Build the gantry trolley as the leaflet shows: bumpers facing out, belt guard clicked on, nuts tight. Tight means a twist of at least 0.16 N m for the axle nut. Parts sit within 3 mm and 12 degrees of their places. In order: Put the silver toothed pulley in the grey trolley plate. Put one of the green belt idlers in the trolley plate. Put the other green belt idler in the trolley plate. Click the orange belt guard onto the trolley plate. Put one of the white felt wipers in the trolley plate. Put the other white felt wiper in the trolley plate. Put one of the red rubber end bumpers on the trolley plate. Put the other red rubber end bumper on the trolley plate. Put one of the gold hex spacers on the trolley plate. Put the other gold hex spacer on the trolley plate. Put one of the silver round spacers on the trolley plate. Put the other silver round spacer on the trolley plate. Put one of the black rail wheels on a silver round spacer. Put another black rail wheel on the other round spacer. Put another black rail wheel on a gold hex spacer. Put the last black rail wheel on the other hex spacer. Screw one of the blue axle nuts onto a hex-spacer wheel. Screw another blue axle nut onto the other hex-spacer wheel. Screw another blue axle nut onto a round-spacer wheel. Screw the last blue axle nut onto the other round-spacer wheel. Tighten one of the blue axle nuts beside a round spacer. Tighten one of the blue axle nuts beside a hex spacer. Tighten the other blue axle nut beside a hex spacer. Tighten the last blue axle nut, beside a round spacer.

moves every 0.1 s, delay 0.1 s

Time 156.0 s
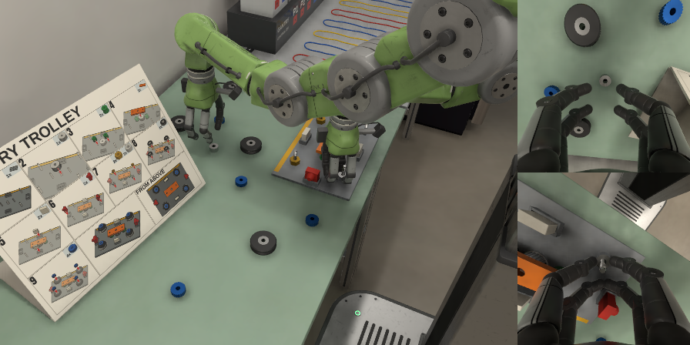C544 R544690448500600501510501401015t518484646i518516645m482506643r482494643e620632461 L469682478501600500469500405034t518525647i518475646m482475646r482524646e518613418

hold
R500500499
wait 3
R501501499500499500500t500506498i500491497m500496498r500504498 L499506497
Rt500501500i500498500m500499500r500501500 L498514497
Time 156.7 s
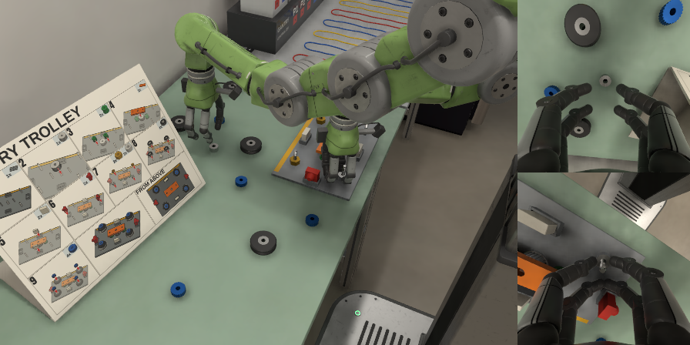C544 R544690448500600501511501401016t518484646i518516645m482507643r482494643e620632461 L469683477501600500469500405034t518525647i518475646m482475646r482524646e518613418

R500501500500499500500t500499500i500501500m500501500r500499500 L498520497
Rt500499500i500501500m500502500r500498500 L500522498t500497500i500502500m500502500r500498500
Rt500498500i500502500m500502500r500498500 L501518499t500492500i500508500m500507500r500493500
R501500499t500497500i500502500m500503500r500497500 L501509500t500488500i500511500m500511500r500489500
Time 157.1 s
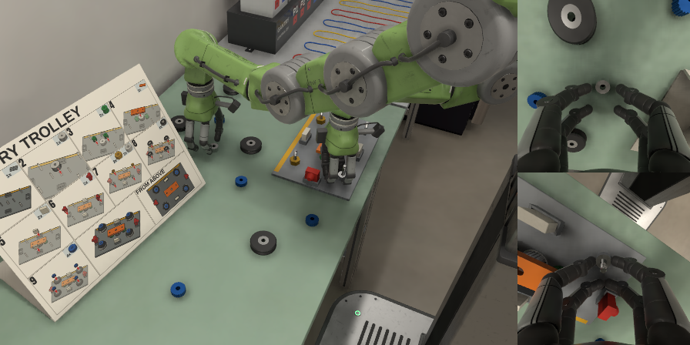C544 R544690448500600501512501401019t518482646i518518646m482508643r482493643e620632461 L469691477501600500469500405032t518523647i518476646m482476646r482523646e517612419

Rt500492500i500507500m500511501r500489501 L501503499t500493500i500511500m500511500r500490500
R501499499t500491500i500509500m500512502r500487502 Lt500496499i500505499m500505499r500495499
R501492499t500492501i500509501m500511503r500488503 Lt500493496i500511495m500508496r500492496
R500484499t500499500i500503500m500507502r500492502 Lt500489495i500516493m500511494r500488494
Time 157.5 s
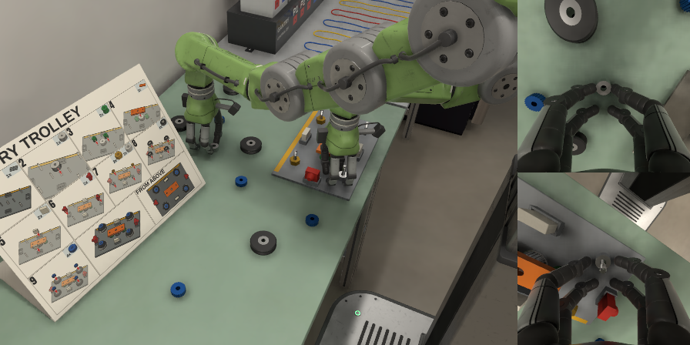C544 R544689448500600501512501401036t518473646i518526646m482520645r482481645e620632461 L468692477501600500469501405018t518516646i518483646m482487645r482512645e517612419

R500475499t500502500i500499500m500505501 Li500515494
R500470499r500497501 Lt500489496i500515494m500507497
R501473500
R500481500500501500500 L502500499m500505499
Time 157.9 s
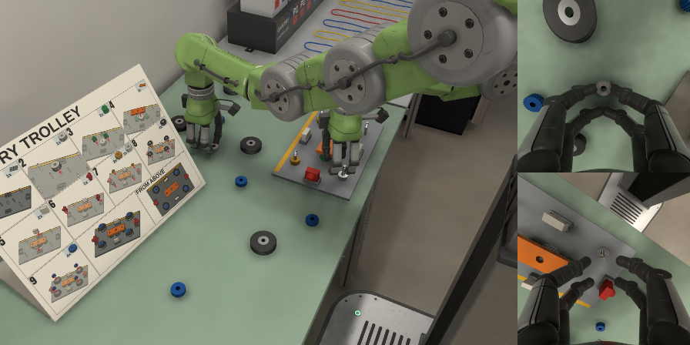C544 R544678448500600501512501401034t518475646i518525646m482524646r482476647e619629461 L468693477501600500469500405016t518515646i518483646m482493642r482506642e517612419

R500490499 L501492499
L501481499
L499469499
L500464498
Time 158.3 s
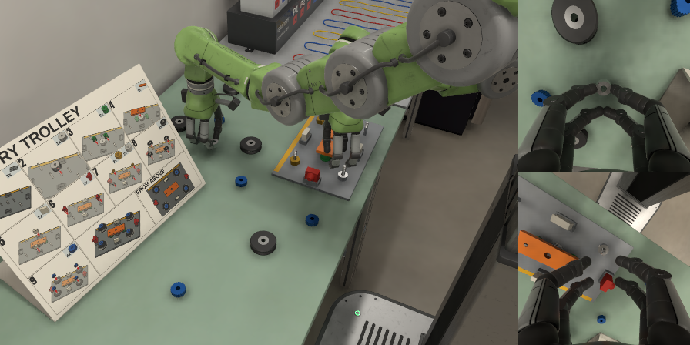C544 R544675448500600500511500401034t518475646i518525646m482524646r482476647e619628461 L468685477500600500469501405016t518515646i518483646m482494643r482506642e518614418

L500469498
L501478498
L501488499
hold
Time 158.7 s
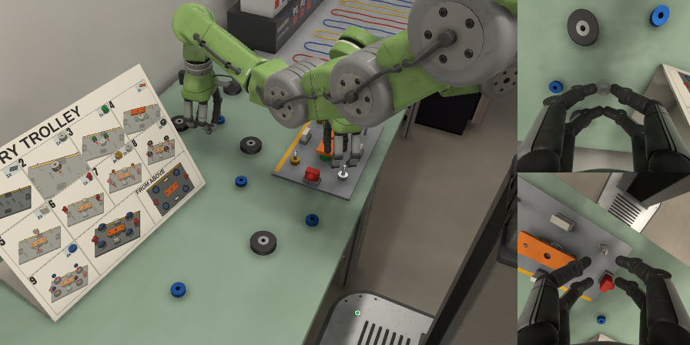C544 R544675448500600501511501401034t518475646i518525646m482524646r482476647e619628461 L468676477500600501469501405016t518515646i518483646m482494643r482506642e518613417

L501499500500500500500
hold
hold
hold
hold
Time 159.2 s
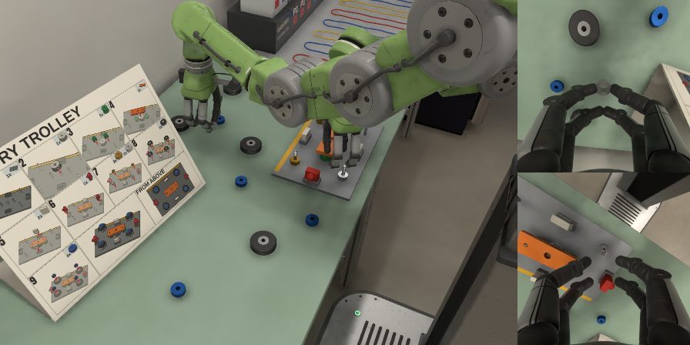C544 R544675448500600501511501401034t518475646i518525646m482524646r482476647e619628461 L468675477500600500469501405016t518515646i518483646m482494643r482506642e518613418

R501499499
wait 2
R501500499
hold
B496500500
B484500500
B468500500
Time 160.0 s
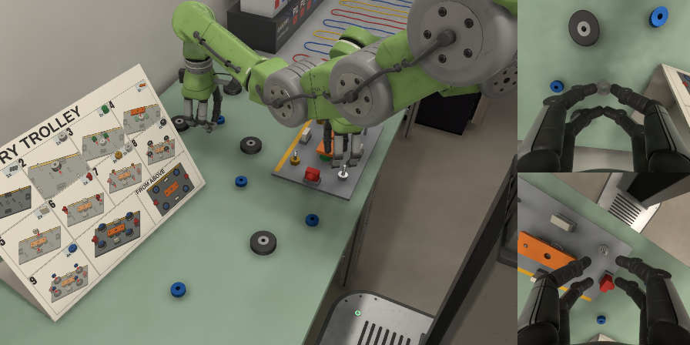C544 R544676448500600500511500401034t518475646i518525646m482524646r482476647e622628460 L469676477501600500469500405016t518515646i518483646m482494643r482506642e521613416

L505496496 B455499500
B449499500
B450499501
B459500501
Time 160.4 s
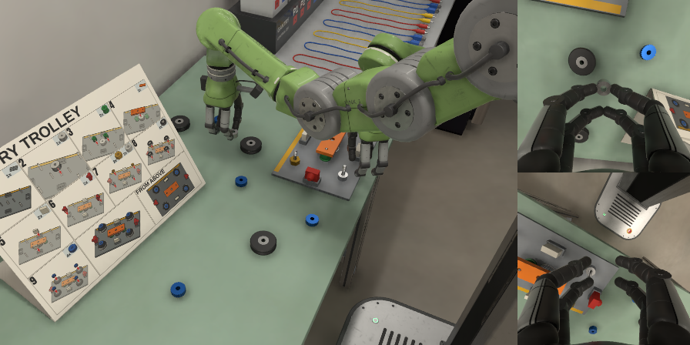C544 R563675439499600501511501401034t518475646i518525646m482524646r482476647e641628451 L488675468500600501469501405016t518515646i518483646m482494643r482506642e540614407

B474500500
hold
hold
hold
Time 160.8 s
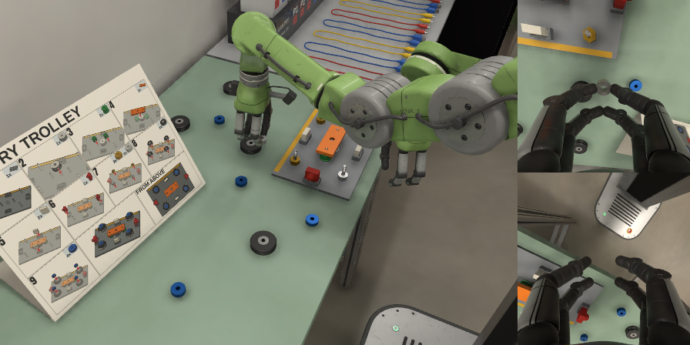C544 R572675434499600501511501401034t518475646i518525646m482524646r482476647e645628448 L496675463500600501469501405016t518515646i518483646m482494643r482506642e545613405

hold
hold
hold
hold
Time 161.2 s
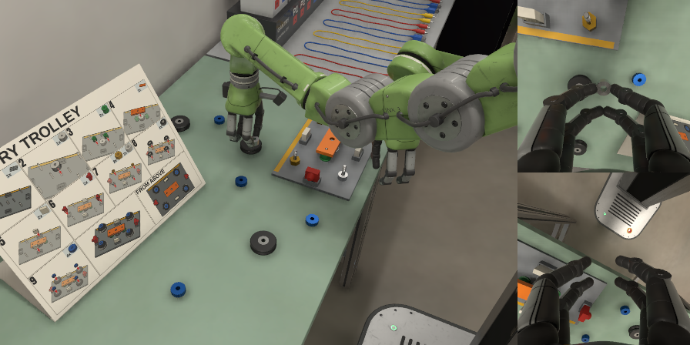C544 R569676436500600500511500401034t518475646i518525646m482524646r482476647e646628448 L494676465501600500469500405016t518515646i518483646m482494643r482506642e545614405

hold
hold
hold
R494499508
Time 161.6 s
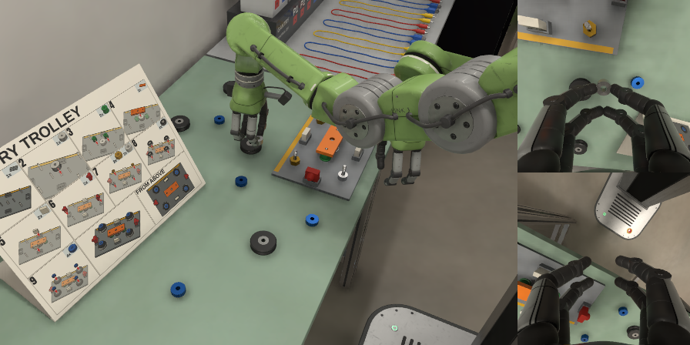C544 R571675435500600500511501401034t518475646i518525646m482524646r482476647e646628448 L495675464500600500469501405016t518515646i518483646m482494643r482506642e545613405

R488498518
R480499532
R473500544
R472500552
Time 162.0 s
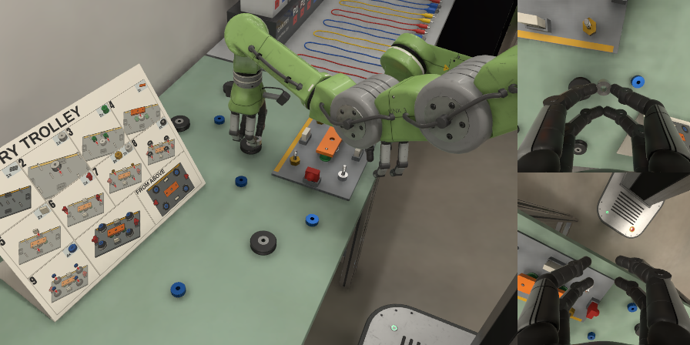C544 R564675446500600500511500401034t518475646i518525646m482524646r482476647e638628445 L495675464500600500469501405016t518515646i518483646m482494643r482506642e545613405

R474500555 L501500500
R479499558 L511499504500503500500
R486499561 L523499508500506500500
R496499562 L539499515500511500500
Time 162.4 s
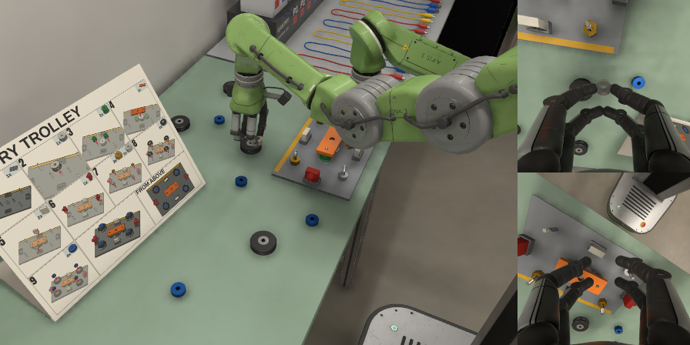C544 R554676467500600499511499401034t518475646i518525646m482524646r482476647e627628446 L497676465500600501467501405016t518515646i518483646m482494643r482506642e546614405

R505498562 L551500520500514500500
R515498559 L557501522500516500500
R523499556 L558502521500517500500
R531500552 L558502521500517500500
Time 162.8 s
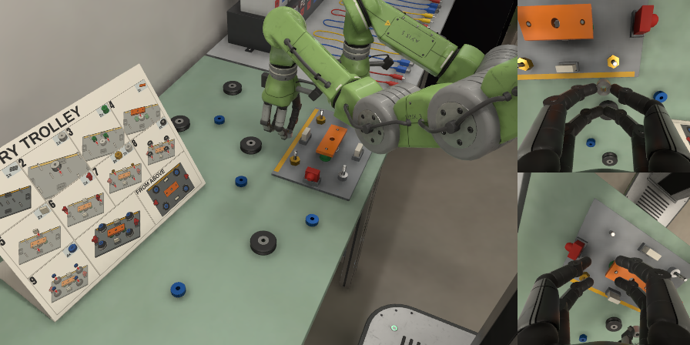C544 R557676497500600499511499401034t518475646i518525646m482524646r482476647e619626453 L520676474500600501447500415016t518515646i518483646m482494643r482506642e559619407

R537500549 L558502522500517499500
R542499544501500499500 L557502522500517499500
R545498540 L556502522500517499500
R545497534 L554501521500515499500
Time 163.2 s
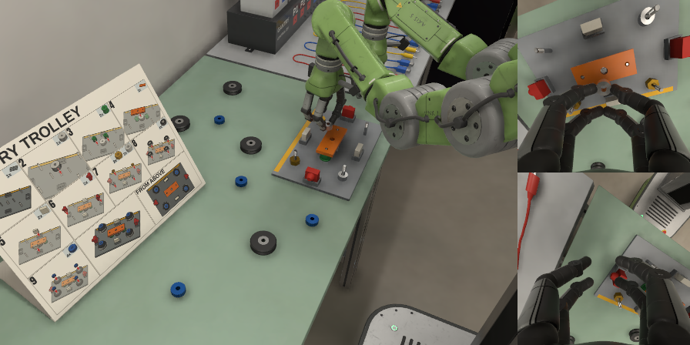C544 R573676518500600499511499401034t518475646i518525646m482524646r482476647e620625458 L545677484500600500427500432016t518515646i518483646m482494643r482506642e569619411

R542497527 L549501518501513500500
R533498519 L538502512501508500500
R523498512 L525503508501504499500
R511498505 L511501503
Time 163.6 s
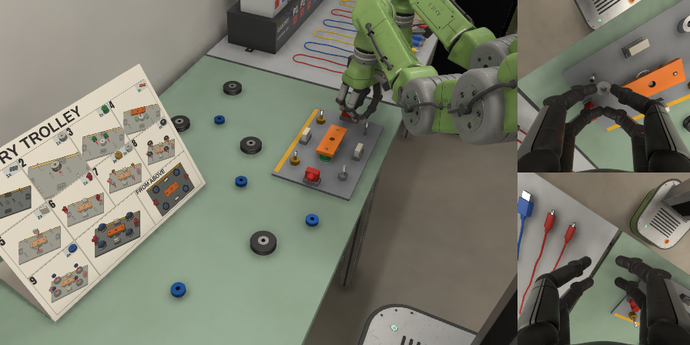C544 R589675529499600499511500401034t518475646i518525646m482524646r482476647e622624460 L564678492500600500417500444016t518515646i518483646m482494643r482506642e576617415

hold
L500499498
hold
hold
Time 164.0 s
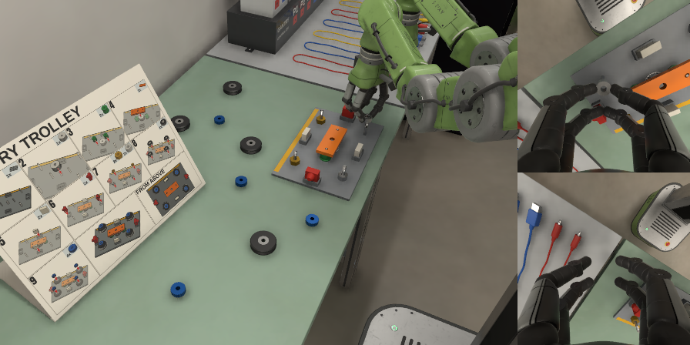C544 R591675530500600500511500401034t518475646i518525646m482524646r482476647e622624460 L565679492501600500417501445016t518515646i518483646m482494643r482506642e576617415

L501499499
L501499499
L501499499
hold
hold
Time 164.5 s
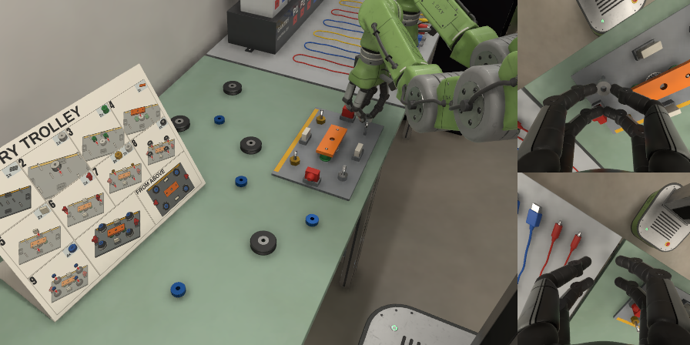C544 R591675530500600500511500401034t518475646i518525646m482524646r482476647e622624460 L565679492501600500417501445016t518515646i518483646m482494643r482506642e577617415

hold
L501500499
L502501499
L501503498
L500504498
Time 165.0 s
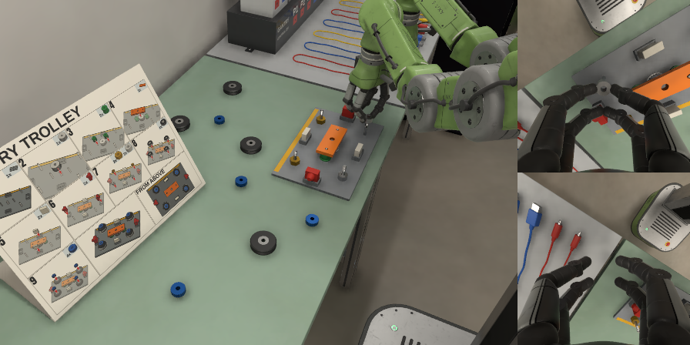C544 R591675530500600500511500401034t518475646i518525646m482524646r482476647e622624460 L566680492501600500417501445016t518515646i518483646m482494643r482506642e577617415

L500505499
L501504499
L501504499
L501504498
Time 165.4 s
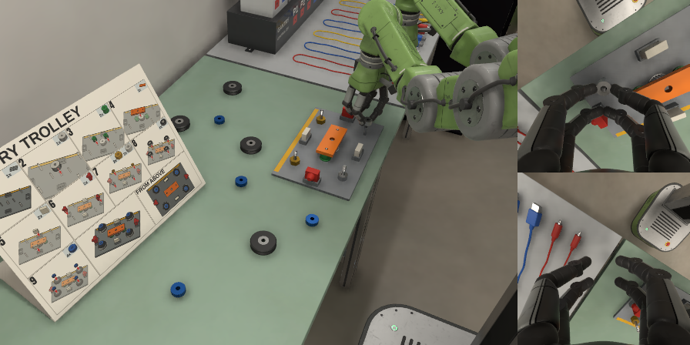C544 R591675530500600500511500401034t518475646i518525646m482524646r482476647e622624460 L566682492501600500417501445016t518515646i518483646m482494643r482506642e577617415

L500504498
L500505498
L500504499
L501504499
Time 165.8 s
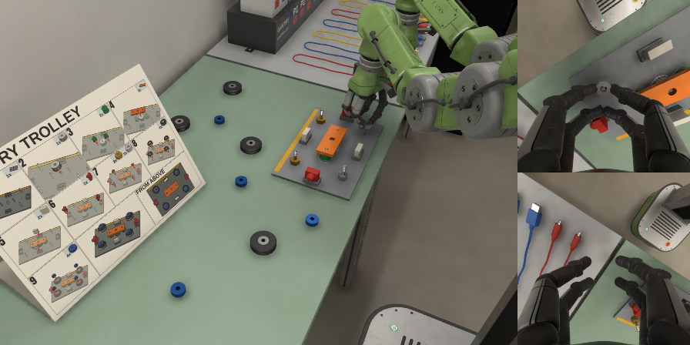C544 R591675530500600500511500401034t518475646i518525646m482524646r482476647e622624460 L566684492501600500417501445016t518515646i518483646m482494643r482506642e577617415

L501504499
L500504498
L500504498
L500504498
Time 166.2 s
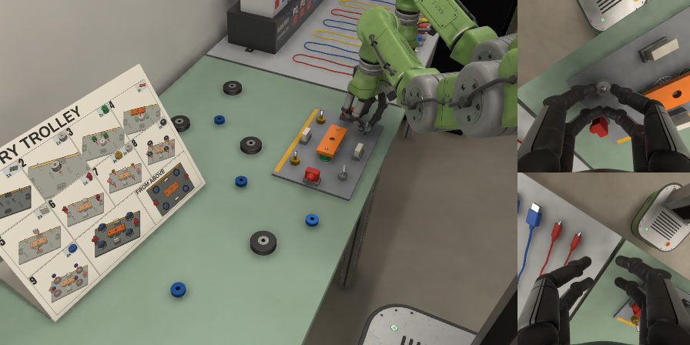C544 R591675530500600500511500401034t518475646i518525646m482524646r482476647e622624460 L566687492501600500417501445016t518515646i518483646m482494643r482506642e577617415

L501504499
L501504499
L501504499
L500504498
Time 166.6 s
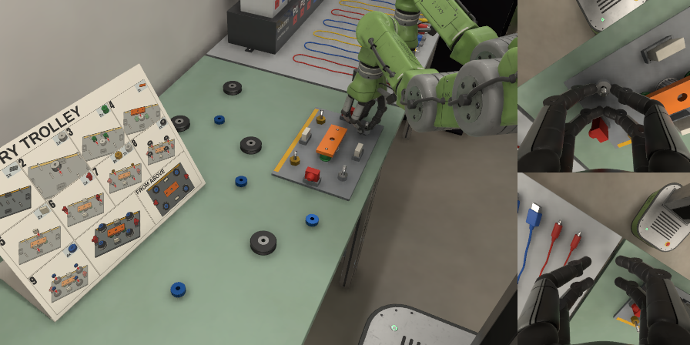C544 R591675530500600500511500401034t518475646i518525646m482524646r482476647e622624460 L566688492501600500417501445016t518515646i518483646m482494643r482506642e577617416

L500505498
L500504498
L501502499
L501500499
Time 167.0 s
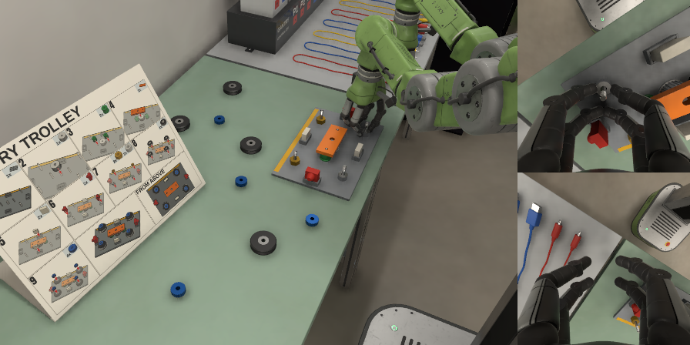C544 R591675530500600500511500401034t518475646i518525646m482524646r482476647e622624460 L566690492501600500417501445016t518515646i518483646m482494643r482506642e577617416

hold
hold
L501500498500499500500t500494498i500508497m500502499r500498499
Lt501500500i500501500m500501500r500499500
Lt500501500i500499500m500499500r500501500
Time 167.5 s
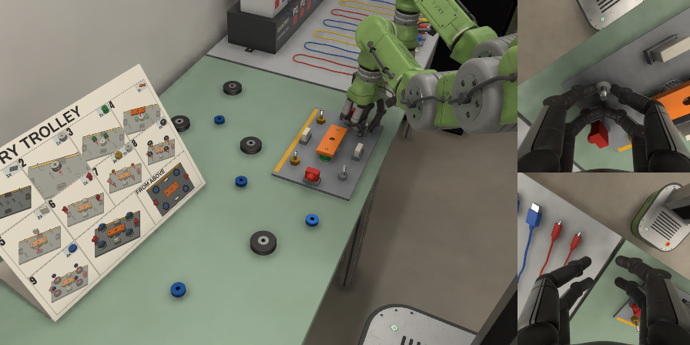C544 R591675530500600500511500401034t518475646i518525646m482524646r482476647e622624460 L566690492501600500417501444016t518515646i518483646m482494643r482506642e577617416

Lt500502500i500499500m500498500r500502500
L500500498t500502500i500498500m500497500r500502500
Lt500503500i500497500m500497500r500503500
Lt500508500i500492500m500489502r500511502
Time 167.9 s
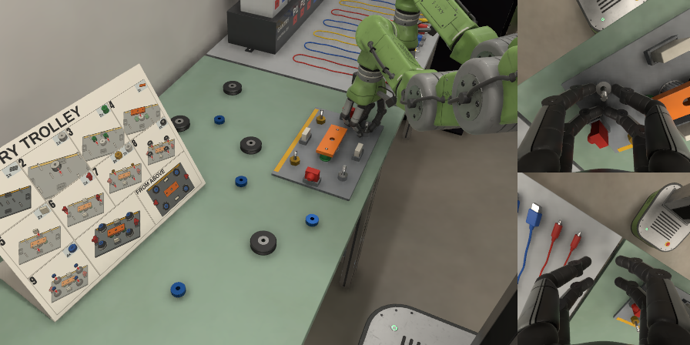C544 R591675530500600500511500401034t518475646i518525646m482524646r482476647e622624460 L566690492501600500417501444020t518517646i518481646m482492643r482508642e577617416

L501498499t500510501i500491501m500487503r500513503
L501488499t500509501i500491501m500488503r500512503
R499500498 L499476498t500503501i500496501
R490501493 L494465490t500499500i500502500m500496501r500504501
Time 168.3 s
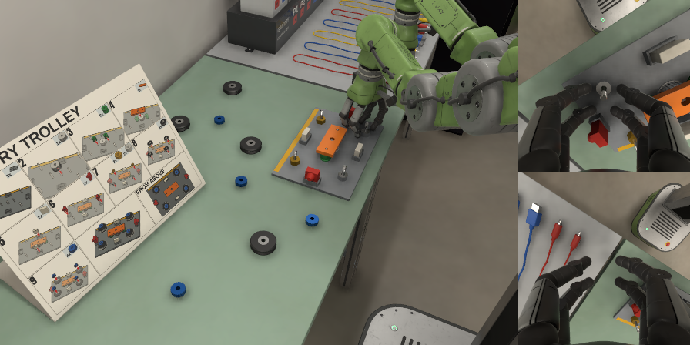C544 R591675530500600500511500401034t518475646i518525646m482524646r482476647e622624460 L566687492501600500417501444039t518527647i518472647m482479646r482521645e577617415

R477501486t500497500i500503500m500504500r500496499 L488460480t500497500
R462502477t500491500i500509500m500509500r500491499 L478471466
R449503470t500490500i500510500m500510500r500489500 L469487454499499500500t500503500i500498500m500495500r500505501
R443504467 L465497447t500509500i500492500m500490500r500510500
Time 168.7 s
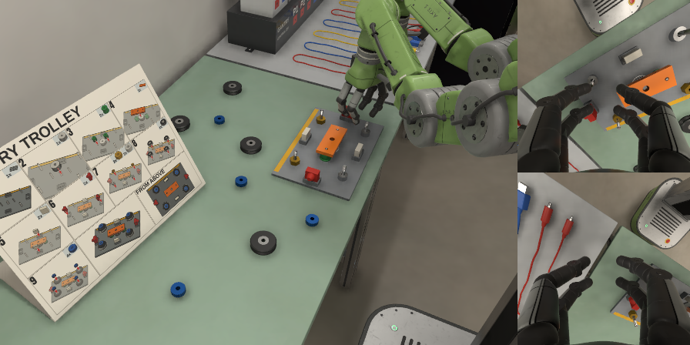C544 R578676523501600500511500401044t518470646i518530646m482530646r482471646e619626459 L559674482501600501417501444034t518525647i518475647m482476646r482524646e574624404

R443505467 L463500446499499500500t500510500i500490500m500489500r500511500
R443505468 L463500447r500508500
R443505468e475497504 L464499448498499501500e496506482
R443504467 L465499447498498501500e497508470
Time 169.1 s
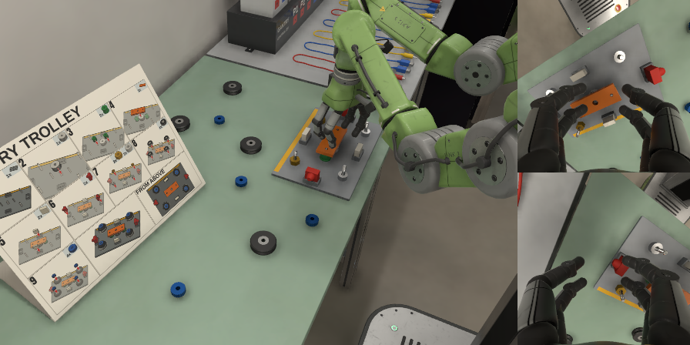C544 R553679510501600501511500401054t518465646i518535646m482535646r482465647e610626460 L543673460501600501418502443053t518535647i518466647m482466646r482534646e571630388

R443504466 L466500444e499507468
R444504465 L466501445499499500500e500504472
R444503466 L466501448499499500500e499502477
R444502467 L466501449e499501480
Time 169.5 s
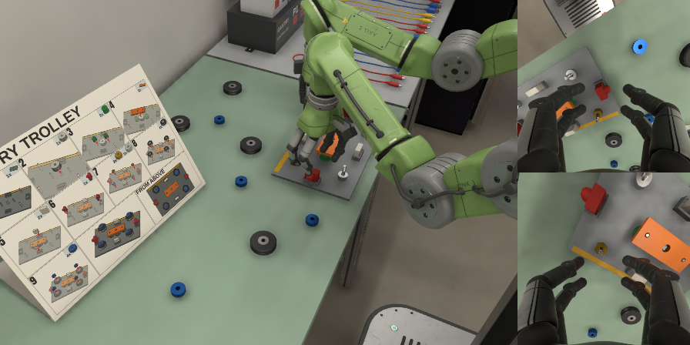C544 R531681497501600500511500401054t518465646i518535646m482535646r482464647e599624461 L530673440501600501419501441054t518535647i518465647m482465646r482535647e571632378

R444501468 L466500448499499501500e498500482
R447501470 L466500448e497499484
R453501472 L467502448499499501500e497498487
R464501479 L471509452
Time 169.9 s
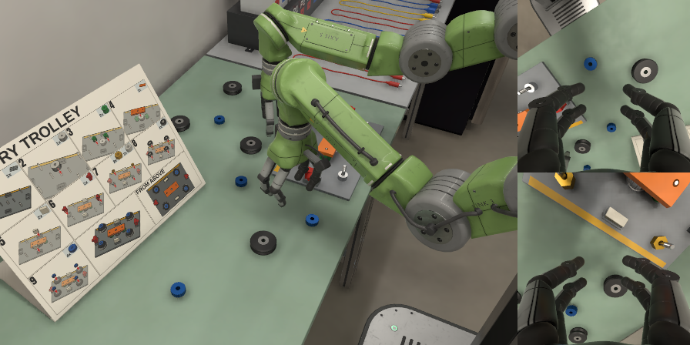C544 R507682484502600500511500401054t518465646i518535646m482535646r482464647e581618460 L515673418501600501420501440054t518535647i518465647m482465646r482535647e571633369

R476500487 L476515460
R489499494 L486518475
L495518490
R502500501 L500511498499499501500
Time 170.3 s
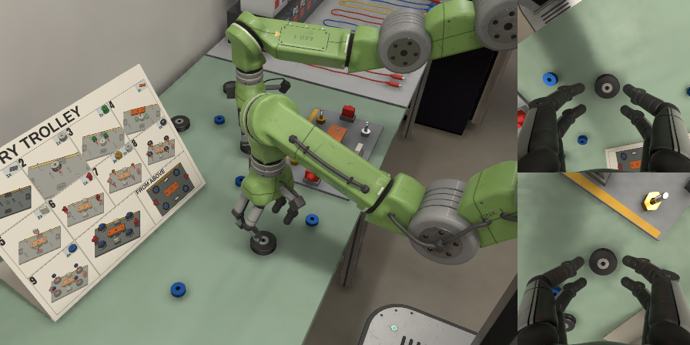C544 R495682477501600500511500401054t518465646i518535646m482535646r482464647e571612459 L504680402501600501420501440054t518535647i518465647m482465646r482535647e571634365

L501503500
hold
hold
hold
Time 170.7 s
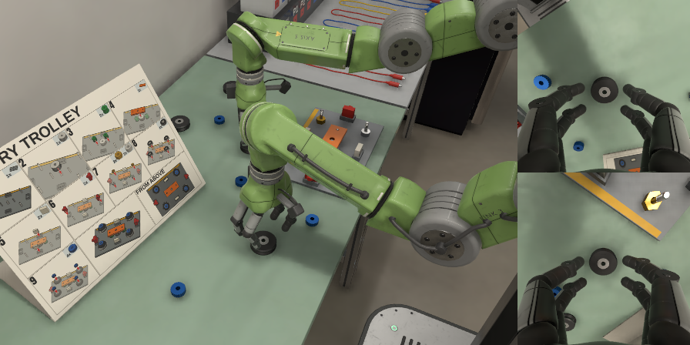C544 R495683477500600500511500401054t518465646i518535646m482535646r482464647e571613459 L504682402500600500421500439054t518535647i518465647m482465646r482535647e571635365

hold
hold
R501499501
hold
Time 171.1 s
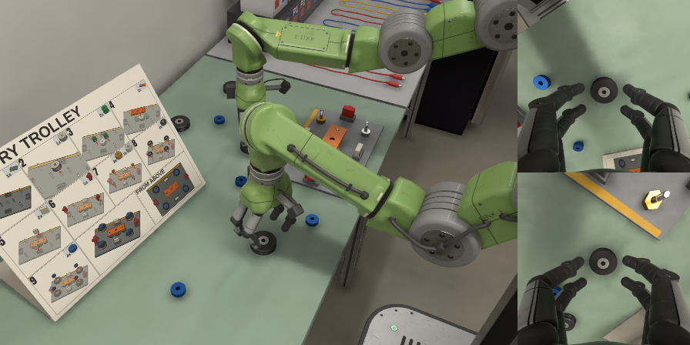C544 R495683477500600500511500401054t518465646i518535646m482535646r482464647e571613459 L504682401500600500421500439054t518535647i518465647m482465646r482535647e571635365

hold
hold
R501506500
R501513500
R501520499
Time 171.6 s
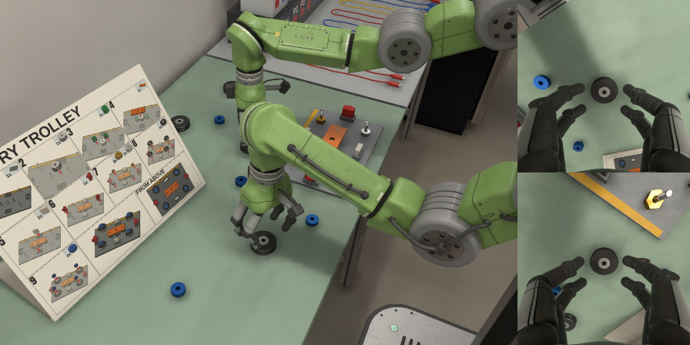C544 R495685477500600500511500401054t518465646i518535646m482535646r482464647e570613460 L504682401500600500421500439054t518535647i518465647m482465646r482535647e571635365

R501522499t500502500i500498500m500498500r500503500
R501517499t500508500i500492500m500492500r500509500
R500508500t500512500i500489500m500489500r500512500
Rt500503500i500496500m500496500r500504500
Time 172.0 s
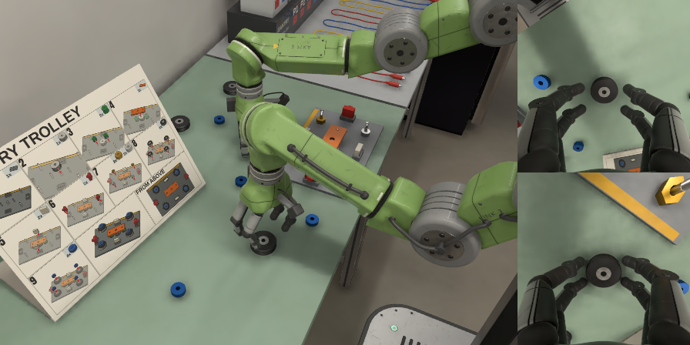C544 R495692477500600500511500401046t518469646i518531646m482531646r482469647e568612460 L504682401500600500421500439054t518535647i518465647m482465646r482535647e571635365

R503503499500500500500t500509497i500485496m500486496r500516496
Rt500517493i500474490m500474490r500527490
R503502499t500523491i500468487m500468487r500534486
Rt500521492m500470488r500532487
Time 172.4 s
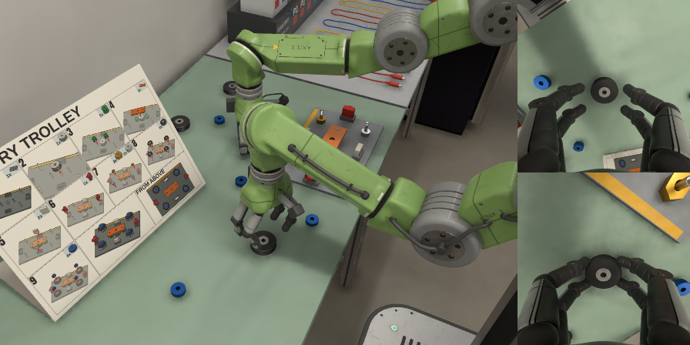C544 R495693477500600501511501401035t519474645i518526645m482525645r482474645e569613460 L504682401500600500421500439054t518535647i518465647m482465646r482535647e571635365

Rm500473489r500532487
hold
R503499499t499518493
R506489498
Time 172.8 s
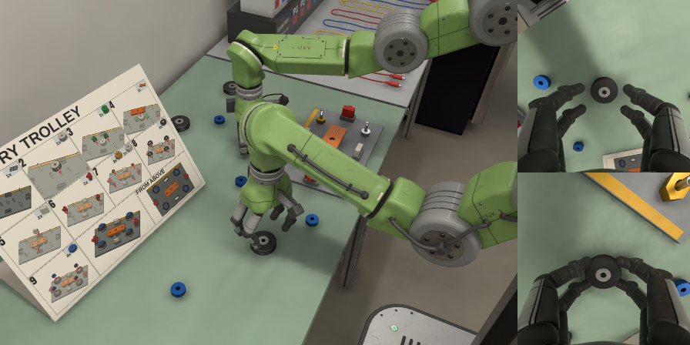C544 R495693477500600501511501401033t519476645i518525645m482523645r482474645e569613460 L504682401500600500421500439054t518535647i518465647m482465646r482535647e571635365

R510476496
R525467488500498500500
R543467479500495500500
R555478472500493499500
